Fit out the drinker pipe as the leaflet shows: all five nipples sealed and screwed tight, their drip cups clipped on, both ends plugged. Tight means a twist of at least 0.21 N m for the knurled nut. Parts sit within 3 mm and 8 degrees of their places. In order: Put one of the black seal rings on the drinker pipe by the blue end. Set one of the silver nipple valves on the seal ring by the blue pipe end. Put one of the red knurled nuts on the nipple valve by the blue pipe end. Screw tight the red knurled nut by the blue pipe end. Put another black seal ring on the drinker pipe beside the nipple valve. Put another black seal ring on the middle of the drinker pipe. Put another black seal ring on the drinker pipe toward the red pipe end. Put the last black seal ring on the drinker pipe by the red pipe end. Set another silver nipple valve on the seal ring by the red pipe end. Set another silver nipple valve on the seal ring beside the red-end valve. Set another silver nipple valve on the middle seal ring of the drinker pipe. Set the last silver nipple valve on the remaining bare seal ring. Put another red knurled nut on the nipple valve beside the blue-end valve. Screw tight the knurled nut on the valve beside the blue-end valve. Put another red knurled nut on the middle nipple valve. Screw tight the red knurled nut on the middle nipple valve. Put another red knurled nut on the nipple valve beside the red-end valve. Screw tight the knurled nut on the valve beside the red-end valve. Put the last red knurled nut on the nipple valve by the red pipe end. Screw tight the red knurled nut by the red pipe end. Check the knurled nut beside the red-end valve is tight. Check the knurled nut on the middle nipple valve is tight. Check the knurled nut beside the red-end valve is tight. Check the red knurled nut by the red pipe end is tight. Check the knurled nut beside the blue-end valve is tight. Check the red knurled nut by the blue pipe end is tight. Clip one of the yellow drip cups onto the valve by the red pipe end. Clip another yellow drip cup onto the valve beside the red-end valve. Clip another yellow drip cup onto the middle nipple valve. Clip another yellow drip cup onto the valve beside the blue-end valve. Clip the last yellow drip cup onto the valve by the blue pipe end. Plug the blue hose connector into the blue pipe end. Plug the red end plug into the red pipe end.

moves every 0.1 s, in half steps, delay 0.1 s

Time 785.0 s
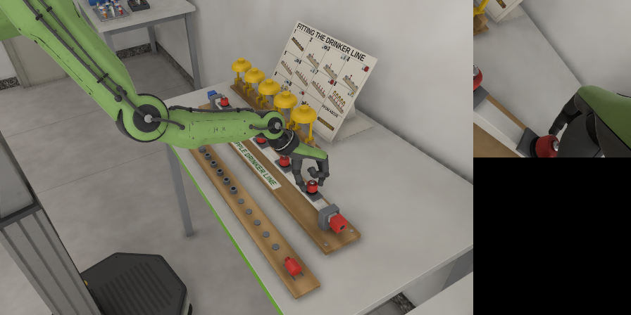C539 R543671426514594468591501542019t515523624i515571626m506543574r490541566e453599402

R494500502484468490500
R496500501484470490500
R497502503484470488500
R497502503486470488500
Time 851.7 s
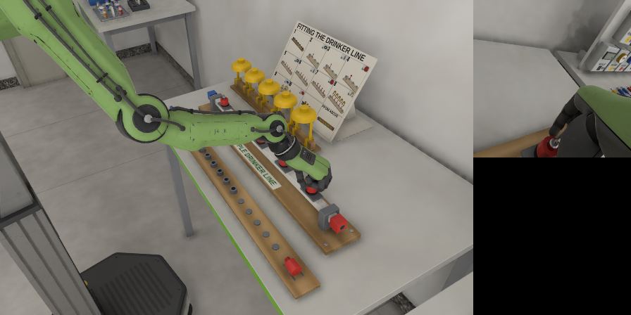C539 R543672426504599512595500469019t515523624i515571625m506543574r490540565e454598401

R499500504478470505500
R499500504480470502500
R499500504480470502500
R499500504482468501500
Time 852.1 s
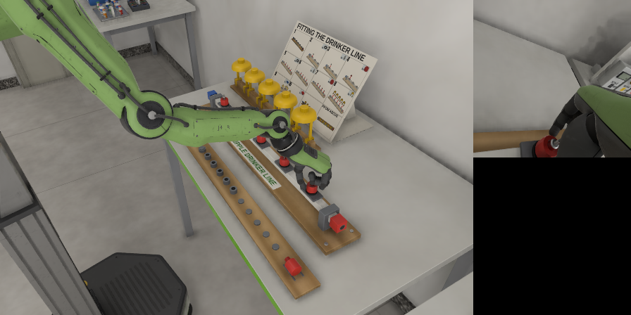C539 R543672426499600497599500490019t515523624i515571625m506543574r490540566e455598403

R499500504481468500500
R499500504481468500500
R497502503482468497500
R497500505482468497500
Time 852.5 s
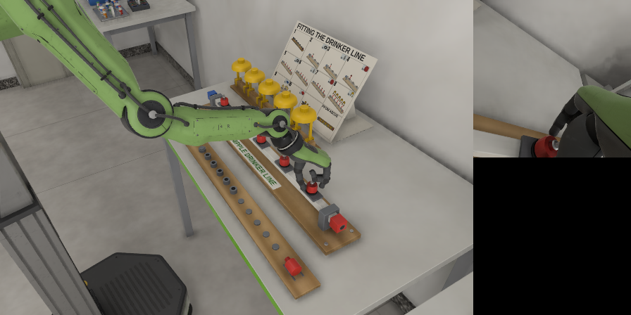C539 R543672426501599483599501512019t515523624i515571625m506543574r490540566e455598404

R495500504482468495500
R497500503484470495500
R496502501483470493500
R497502503483468493500
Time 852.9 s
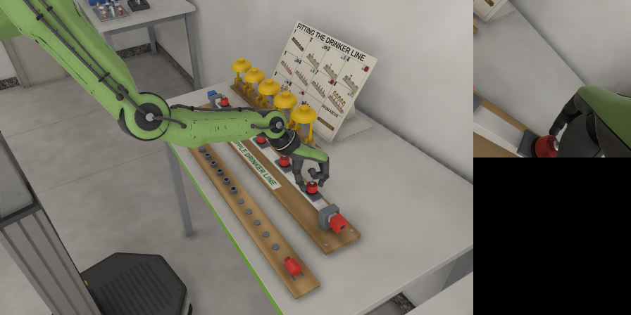C539 R543672426510596472594501534019t515523624i515571625m506543574r490540566e453599403

R497502503482468491500
R496502501484470490500
R494500502484470490500
R494502502484470488500
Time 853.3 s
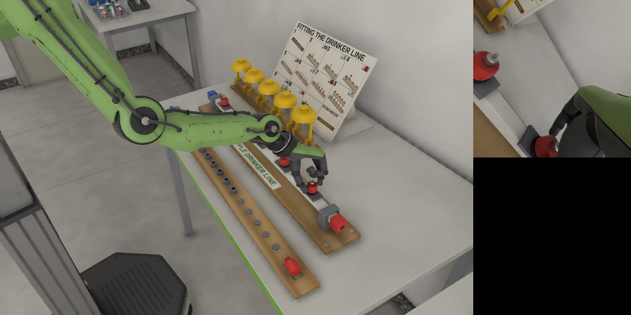C539 R543672426522591464584501554019t515523624i515571625m506543574r490540566e451600401

R496502501485468486500
R496502499485470486500
R496502499488474487500
R498502501491482490500
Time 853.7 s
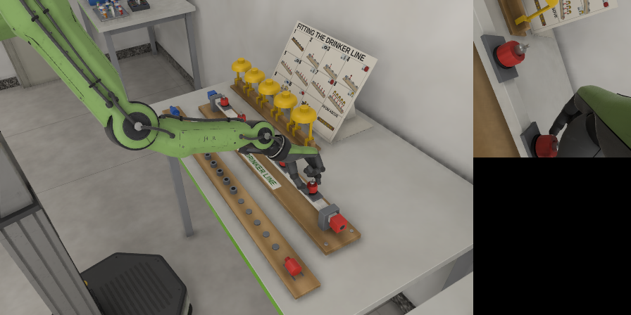C539 R543672426538584461570501571019t515523624i515571625m506543574r490540566e447601398

R498502501
hold
hold
Rt500505500i500496500
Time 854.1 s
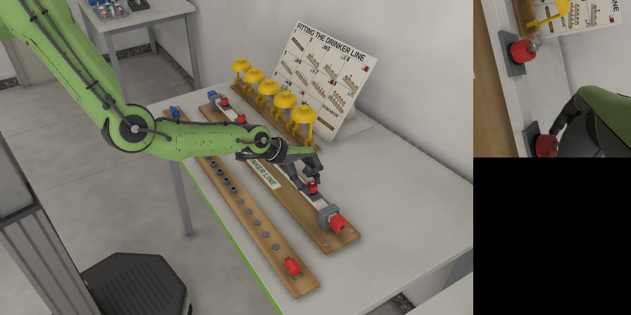C539 R543672426545580461564501577019t515523624i515571625m506543574r490540566e446602397

hold
Rt500505500i500496500
Rt500504500i500496500
Rt500499500i500496500
Rt500504499i500497499
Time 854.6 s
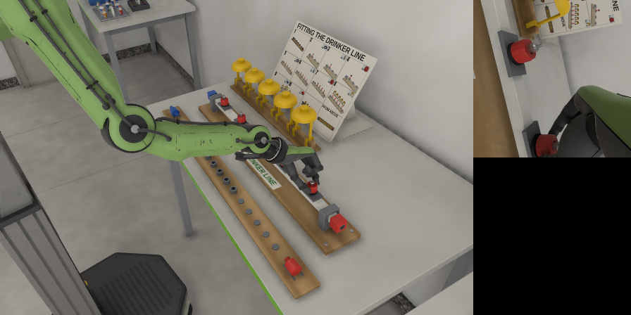C539 R543672426545581461564501577013t515527625i515566626m506543574r490540566e446602398

Rt501512497i501490497m500500497r500500498
Rt502519494i503484495r500500497
R500498500503504501500t502519494i503483495m500500497
R502498499506512506500t502519494m500500497r500500497
R503498501509520510500m500500497r500500497
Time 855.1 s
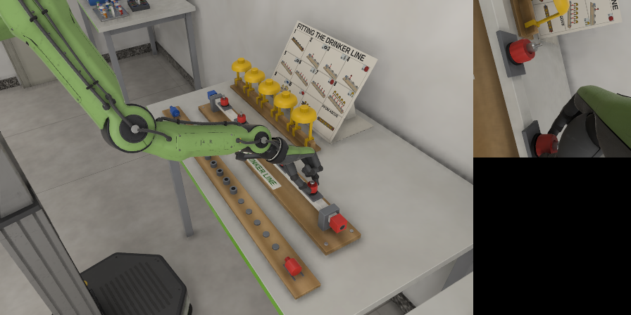C539 R543672426544581462566500575010t515530624i516566625m506543571r490540563e446602397

R503498503512524511500m500500497
R504498501512526513500m500500497r500501497
R504498501514528512500
R504498501514528510500m500500497r500501497
